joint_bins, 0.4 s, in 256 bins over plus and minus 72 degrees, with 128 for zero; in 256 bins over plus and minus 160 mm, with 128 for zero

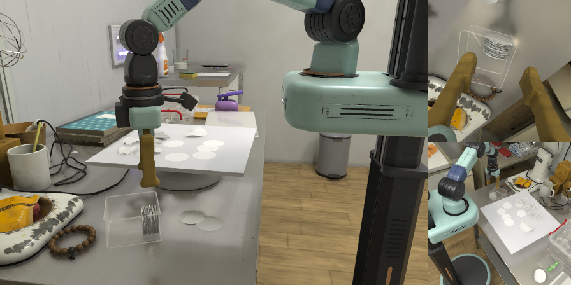R joints -33 62 69 -3 50 10, 381 197 135, 1 -4 -100, -42 91 -4, 56. Torso joints 780. Camera 177 720 362, 15 -94 -31, -99 -16 0

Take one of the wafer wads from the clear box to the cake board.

126 136 117 130 131 128 143 128
